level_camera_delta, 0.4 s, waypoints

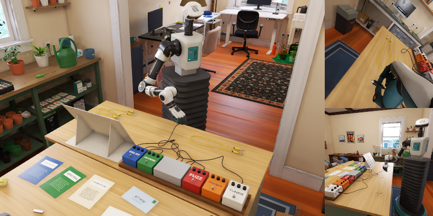R 116 998 1594, 0 100 0, 82 0 -58, 1, tips 17 34 106, 19 56 108, 7 45 63, -10 42 56, -22 41 51. Base. Camera 1051, 0 48 88, 100 0 0

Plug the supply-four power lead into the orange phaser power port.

R465476467501552499499t501506497i501493496m500500500r500500500l501500501 B500500500
